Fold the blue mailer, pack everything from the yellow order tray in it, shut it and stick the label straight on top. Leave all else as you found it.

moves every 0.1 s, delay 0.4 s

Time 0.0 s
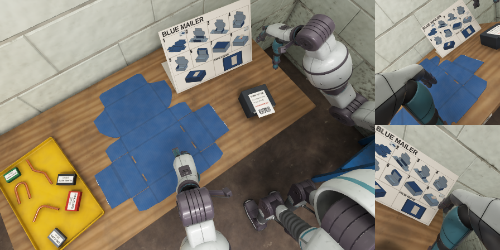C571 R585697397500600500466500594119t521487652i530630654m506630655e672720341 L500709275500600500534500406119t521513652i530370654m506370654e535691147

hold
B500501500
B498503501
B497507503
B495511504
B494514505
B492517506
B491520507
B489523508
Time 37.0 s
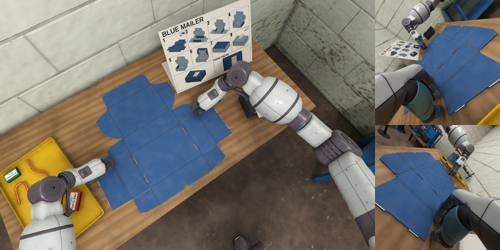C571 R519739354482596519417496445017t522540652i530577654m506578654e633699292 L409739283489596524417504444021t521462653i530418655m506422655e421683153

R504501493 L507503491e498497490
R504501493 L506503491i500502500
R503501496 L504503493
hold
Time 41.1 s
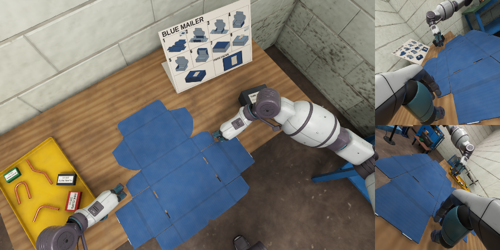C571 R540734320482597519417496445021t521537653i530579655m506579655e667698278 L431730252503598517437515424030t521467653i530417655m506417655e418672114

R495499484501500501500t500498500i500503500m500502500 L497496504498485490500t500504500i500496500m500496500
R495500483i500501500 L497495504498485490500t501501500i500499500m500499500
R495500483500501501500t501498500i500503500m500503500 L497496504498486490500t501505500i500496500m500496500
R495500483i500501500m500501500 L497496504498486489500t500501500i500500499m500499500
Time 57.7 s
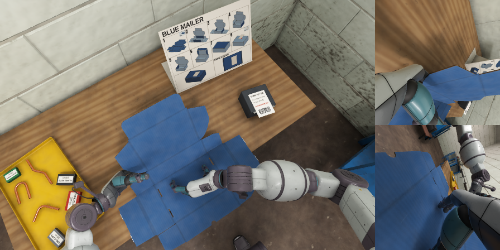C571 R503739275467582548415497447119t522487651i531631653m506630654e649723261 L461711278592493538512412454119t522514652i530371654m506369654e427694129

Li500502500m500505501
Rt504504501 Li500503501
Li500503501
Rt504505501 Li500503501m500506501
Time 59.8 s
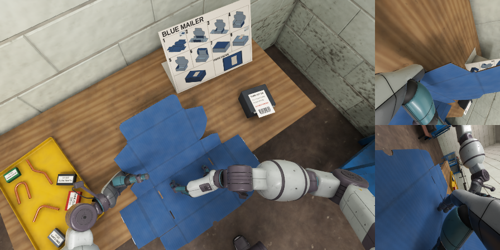C571 R503739275467582547415496447117t523489651i529621655m506630654e650723261 L461711278592493538512412455119t521514652i530369653m506370655e427694129

Ri502494501 L507500493503500502500
L508499493503500502500i500499500
Ri502495501 L507500493503500502500m498503501
L507500493503500502500
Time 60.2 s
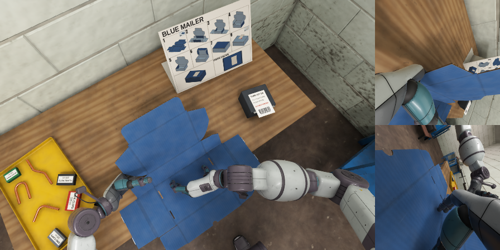C571 R503739275467582547415496447116t522489651i529620656m506630654e650723261 L464710275592495538516415450119t521514652i530370653m507371654e427694125

Ri502494501 L506500493504499502500m497502501
Ri502495501 L506501492504499503500
L506501492504499503500
L506501492505500503500
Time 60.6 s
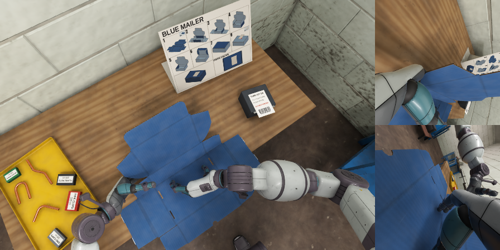C571 R503739275467582547415496447116t522488651i529620656m506630654e650723261 L466710272592497539520419445119t521514652i530370653m507370654e428694121

L505501492505500503500
L506501493504499504500
L506501493504499504500
L506502493504500504500i500501500
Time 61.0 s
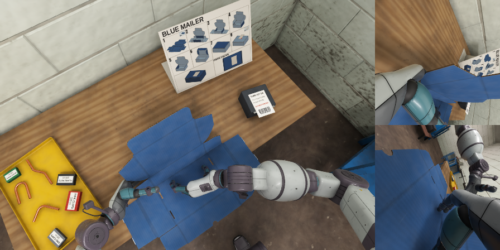C571 R503739275467582547415496448116t522489651i529620656m506630654e650723261 L468710269592499540525424440119t521514652i530370653m506370655e429693115

Ri503495501 L505503493504500504500
L505503493504499504500
L506503492504499504500
L506503492504500504500i499499500m499503500e500494489
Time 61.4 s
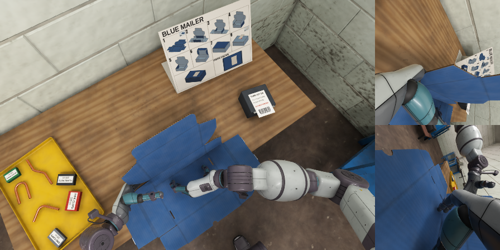C571 R503739275467582547415496448116t522489651i529620656m506630654e650723261 L471710266591502541531432434119t521514652i530370653m505370655e430693110

Ri502494502 L506503493504500504500
L506504493503500504500
Ri502496501 L506504493503499504500i500501500
Ri502498500 L506503493504499505500
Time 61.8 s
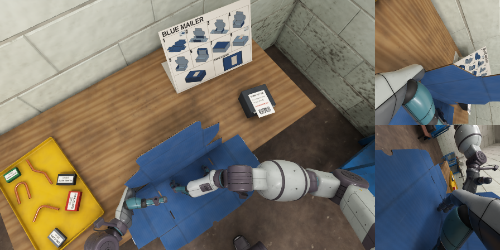C571 R503739275467582547415495448116t522489651i530620656m506630654e650723261 L473710263591505542536438430119t521514652i530371653m505370655e431692106

Ri502499500 L505503493504500505500i501500500
Ri502500500 L504503496
hold
Ri502500500 L500502500500500500500
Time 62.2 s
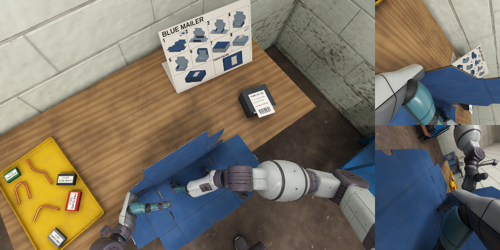C571 R503739275467582547415496448116t522489651i530620657m506630654e650723261 L475711260590508543540445427119t521514652i529370654m505370654e431690102

Lm500503501
Ri502501500
Ri502500500
hold
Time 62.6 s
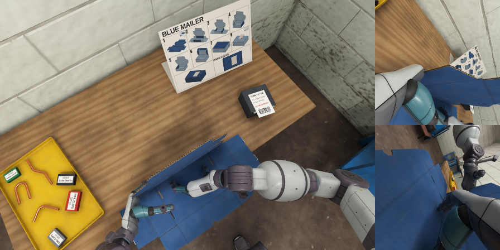C571 R503739275467581547415496448116t522489651i530621656m506630654e650723261 L477712258589511544543450425119t521514652i530370653m505370654e432690100

Ri503501500 L501501497499498499500
Ri503500500 L503501493499496500500
L505503490501497501500
Ri502501500 L505504491502498502500m499503500
Ri502500500 L504504492503499503500
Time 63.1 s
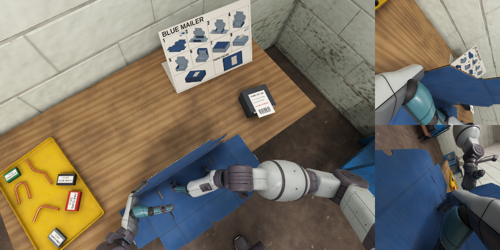C571 R503739275467582548415496448116t522490651i530621656m506630654e650723261 L477712258589510545543450425119t521514652i530370653m506370655e432689099

L504504492503499504500
Ri502501500 L505505492503500504500
Ri502500500 L505505492504500504500
L505505492504500504500
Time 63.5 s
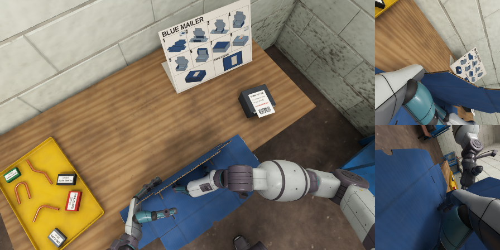C571 R503739275467581548415496448116t522490651i530622656m506630654e650723261 L479713255587512548547453425119t521514652i530370653m506370655e432687095

L505506493503500505500
L505506493503499505500m499504500
Ri501500500 L505506493503500505500
L503504495502500503500
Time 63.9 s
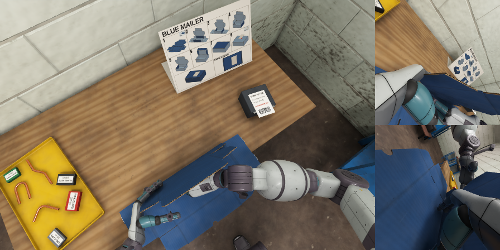C571 R503739275467582547415496448116t522490651i530622656m506630654e650722261 L481714252586514549550461423119t521514652i530370653m506369654e433686092

Ri501499500 L501503498
Ri501498501
Lm498504501
Ri500497501
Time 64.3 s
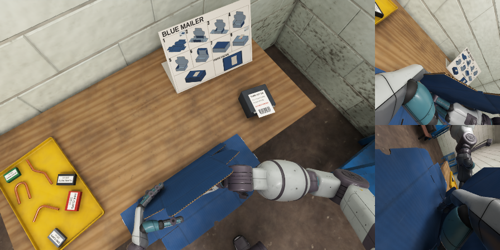C571 R503739275467582547415496447116t522490651i530623655m506630654e650722261 L483716249585517550553469421119t521514652i530370653m506370654e434686089

hold
L497500504497500498500
L493497508494500495500
R499506501499500500500 L491495510492499493500
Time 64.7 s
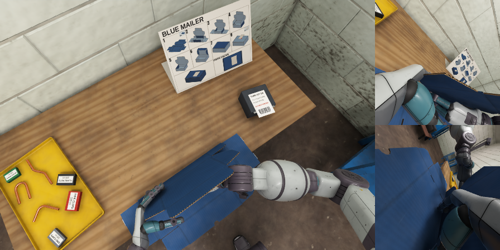C571 R503739275467582547415496447116t522490651i530623656m506630654e650722261 L483716249585516550553470421119t521514652i530370653m506370654e435686088

L491495510492499492500m499501500
Ri501498500 L491495510492499492500
L490494509493499493500
L489496509494499494500m499500500
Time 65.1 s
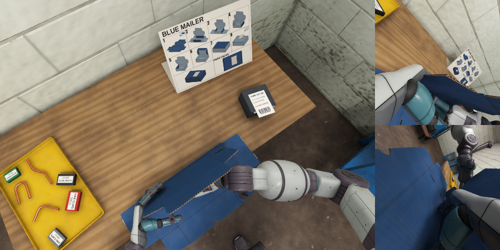C571 R503739275467582547415496447116t522490651i530623655m506630654e650722261 L481715251585515550551463422119t521514652i530370654m505372655e434686090

Ri501497501 L488498509495500494500
L487499509495500495500m500499500
Ri501496501 L486499510496500496500
Ri501495501 L487499509496500496500
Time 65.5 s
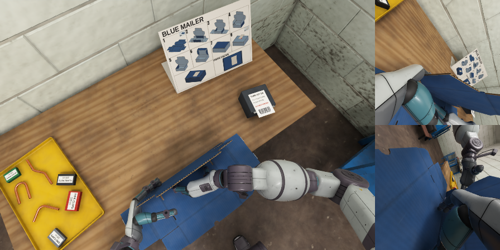C571 R503739274467582547415496447116t522490651i530623655m506630654e650722261 L478712255586510550548450428119t521514652i530370654m505371655e432686094

Ri500494502 L488499508496500495500
Ri500495501 L492499505497500497500m501501500
R500507502i500495501 L496500503
Ri501496500
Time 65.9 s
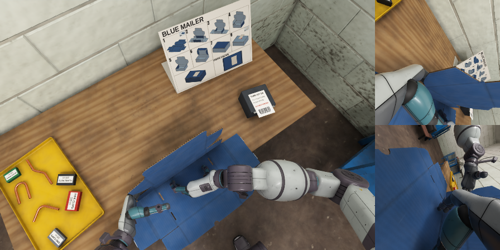C571 R503739274467582547415496447116t522490651i530623655m506630654e650722261 L473711259587507549543442431119t521514652i530370653m505370655e431688098

Lm500500499
Ri501495501 Lm500499500
Ri501493502 Li499500500
Ri501492502
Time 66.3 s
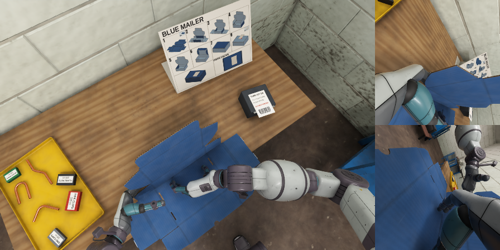C571 R503739274467582547415496447116t522489651i529622655m506630654e650722261 L470711260587505549541438433119t521514652i530370653m506370655e431688101

Lm500501500
Ri502494501
hold
hold
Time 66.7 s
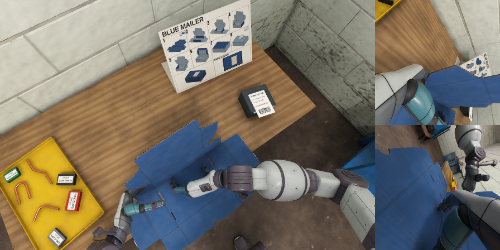C571 R503739274467582547415496447116t522489651i529622656m506630654e650722261 L470711260587505549541438433119t521514652i530370653m506369654e430688101

Ri502493502 Li501501500
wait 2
Ri502496501 Li500499500
hold
Ri502497500
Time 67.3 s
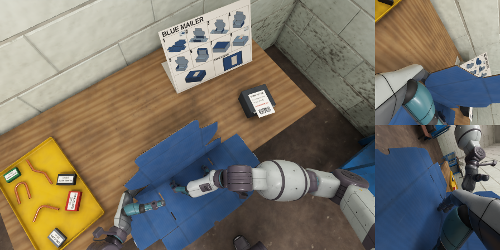C571 R503739275467582547415496447116t522489651i529621656m506630654e650722261 L470711260587505549541438433119t521514652i530371654m506370654e430688101

Ri502498500
Ri502498500
Ri502496501
Ri502494502 Li500501500
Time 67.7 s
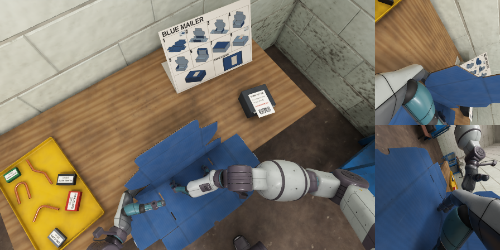C571 R503739275467582547415496448115t522489651i529621656m506630654e650722261 L470711260587505549541438433119t521514652i530369653m506370654e430688101

hold
Ri502496501
R500507501i502498500
hold
Ri502498500
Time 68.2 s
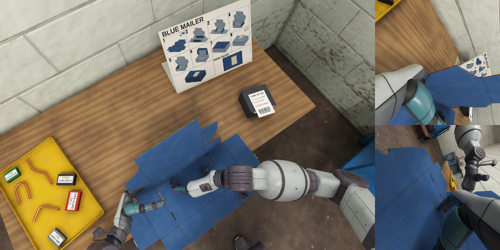C571 R503739275467582547415496448115t522490651i530621656m506630654e650722261 L470711260587505549541438433119t521514652i530371654m506370654e430688101

R500505501i502496501
R500501501i502495502
R501498500500499500500t503507503i502494502m500496500
R502497498502499502500t503502501i501496501m500499500
R504497496505500504500t501507503i500496501m500495500
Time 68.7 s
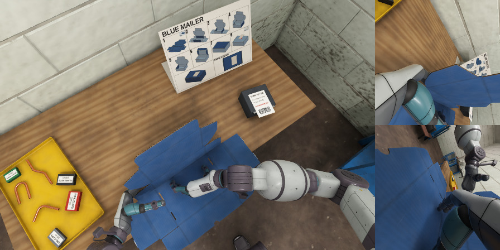C571 R503739275467582547415496448116t522490651i530621655m506630654e650722261 L470711260587505549541438433119t521514652i530371653m506369654e430688101

R506499494508501506500t498501501i499504499m500496500
R508500492510501508500t496504501i499506498m500497500
R509501491511500508500t496501499i499506497m500496500
R508502492510500507500t498502499i499503497m500495500
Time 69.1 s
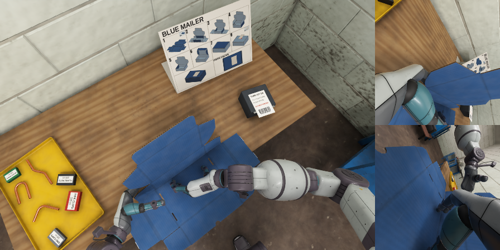C571 R503738274465580549415495447108t525494653i531616657m506628654e652722260 L470711261587505549541438433119t521514652i530371653m506370654e430688101

R505505496506500505500i500501497m500495500
R502507498503500502500t500503500i500506498m500499500
R500508500t500511501i500499500m500495500
R500507500t500500501i500499500m500498500
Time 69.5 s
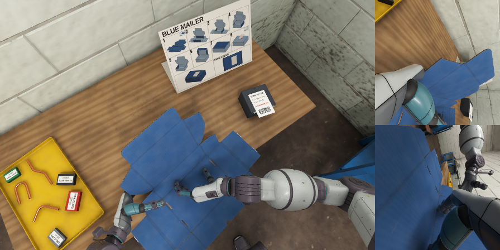C571 R506737272459570558415494447103t522497654i530617657m506624654e658724253 L470711260587505549541438433119t521514652i530371653m506370654e430688101

R500505500t502498500m500499500
Ri501497499
Rt504495499
Rt505496500
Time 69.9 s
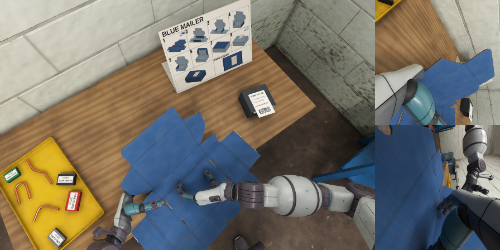C571 R507739271456564562416494447101t520499653i530622655m506620654e662725248 L470711260587505549541438433119t521514652i530371653m506370654e430688101

Rt506496500 L501501500
Rt506496500i502497501 L507501497
Rt507496500 L513501495
Rt507497500 L514502493502501502500
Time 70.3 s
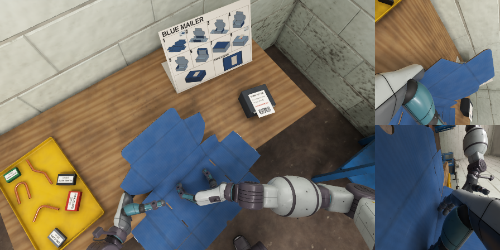C571 R507740271456564563416494447099t518500653i529619654m506618654e662725248 L470711260587505549541438433119t521514652i530371653m506370654e430688101

Rt507498500i502498501 L514504492504502504500
Rt507499500 L512505490506503506500
Rt508500500 L510505487507503508500
L509505486508504509500
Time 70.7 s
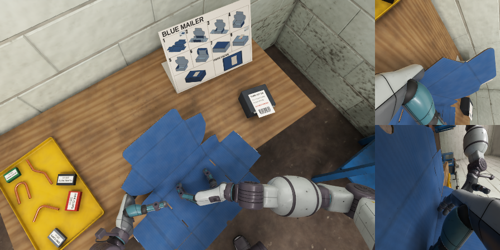C571 R507740271455564563416494446102t519496653i529618654m506618654e662725248 L473711259587506549541439433119t521514652i530371653m506370654e431688099

L509505486508504509500
Rt508501501 L508506487507504508500
Rt509501501i502499501 L507506488506504507500
L507507489506504505500
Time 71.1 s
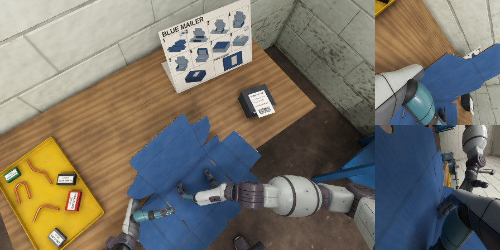C571 R507740271455564562416494446102t520496653i529618655m506618654e662724248 L478713254588509546544448427119t521514652i530371653m506370654e432688095

L506507489505504505500
Rt509502501i502499500 L505508491504503504500
Rt504503501i501501500m500499500 L504507493504503504500
Rt502507501i500499500m500498500 L504508493504504503500m498504501
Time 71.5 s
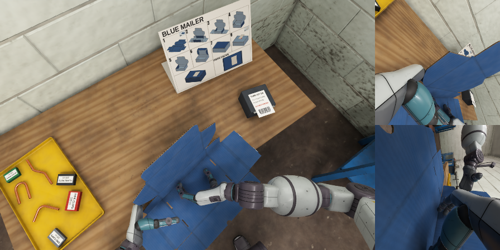C571 R507740271455564563416494446101t520496653i529618655m506618654e662724248 L481716248589516542545462419119t521514652i530371653m506369654e435688090

Rt502511501i500496500m500497500 L504507493503504503500m498505501
Rt502512502i500495501m499496501 L503505495
Rt503509501m499497501 L501502498m498507501
Rt503503500i501497500m499499500 Lm497507502
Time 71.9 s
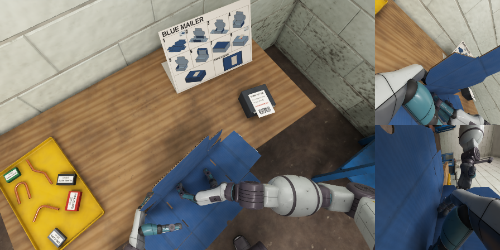C571 R507739271455564563416494446101t520497653i529618655m506618654e663724248 L483719244590520539543473414119t521514652i530370653m507366654e440692086

Rt503499500i501499500 L500501500499500499500m497508502
Rt503497500i501500500m499501501 Lm497508502
Rt503497500m499501501 L499500501498499498500m498508501
Rt503496500i502501500 L496497507495497496500m498508501
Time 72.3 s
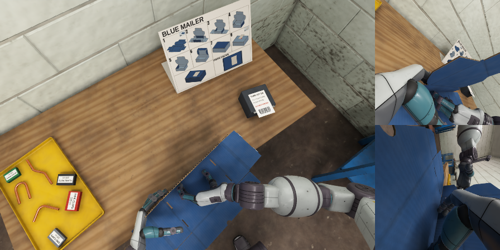C571 R507740270455564562416494446090t518505654i528616656m507616654e663724248 L484720242590521537542477412119t521514652i530370653m507366654e442693085

L494493512492496493500m498508501e481485511
Rt503496499m499502500 L492490514491495492500m499507501
Rt503496500 L491489515492495492500
L490490515493495492500m501503500
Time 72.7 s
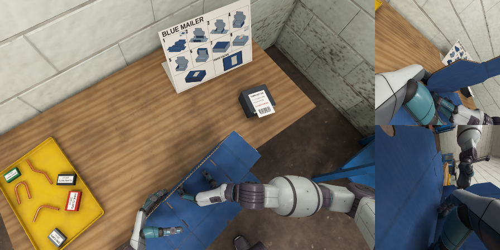C571 R507740270455564562416493446091t518504654i528616655m507616654e663724248 L484720243590520538542475413119t521514652i530370653m505369655e440692086

Rt503497500 L488493514493496493500m501501500
L485495513493496493500m501499500
Rt503501500i501498500m500499500 L483495512493497493500m501498499
L484496512494497493500m501498499
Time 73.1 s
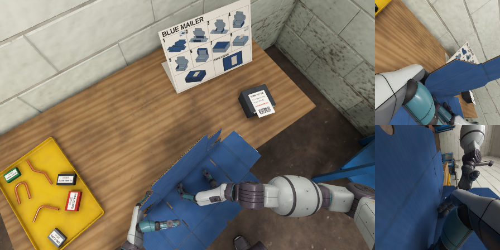C571 R507740271455564562416493446096t518501653i529617655m506618654e663725248 L480715249589514542545461420119t521514652i530370653m504374655e434687091

Rt503500500i501499500 L484496512494497494500m501497499
L483497511494497494500m501497500
Rt503499500 L485496510494497494500
Ri501500500
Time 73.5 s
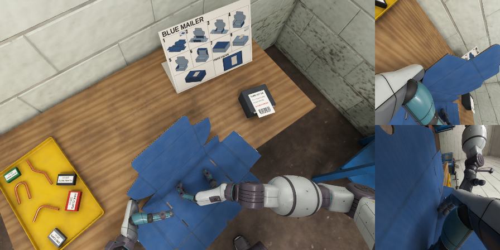C571 R507740271455564562416493446097t518501653i529617655m506618654e662725248 L475713254589510545544449426119t522514652i530370653m505374655e432687095

L497499502m500499500
Rt503498500m500501500
hold
hold
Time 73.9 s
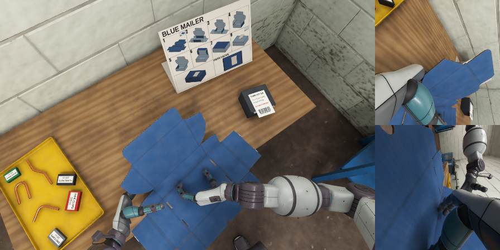C571 R507740271455564562416493446096t518500653i529618655m506617654e662725248 L468711259587505549541438433119t522514652i530370653m506370655e430687099

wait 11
Li499502500
Li499503501
hold
Li500499500
hold
Li501498499
Li501498500
hold
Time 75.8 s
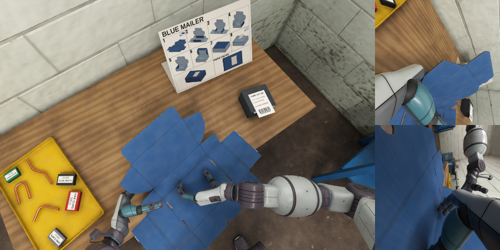C571 R507740271455564562416493446097t518500653i528618655m506618654e662725248 L468711259587505549541438433119t522514652i529373654m506370655e430686099

hold
hold
L500506503494501496500
L500511505488502492500
L499512507486502490500
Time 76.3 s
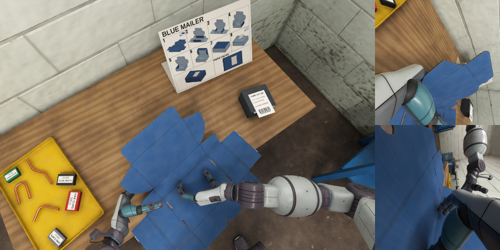C571 R507740271455564562416493446097t518500653i528618655m506618654e662725248 L468711259587505549541438433119t522514652i530370653m506370655e430686099

L499512507486502490500
L499512507486503490500
L499511506487503491500
L499507504492502495500
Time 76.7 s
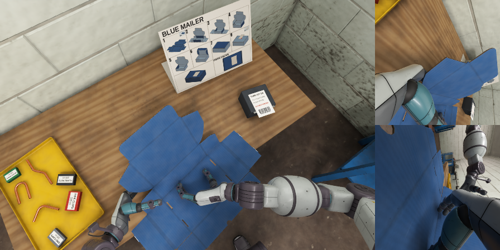C571 R507740271455564562416493446097t518500653i528618655m506618654e662725248 L468714260588504547535428440119t522514652i530370653m506370655e429687102

hold
hold
hold
hold
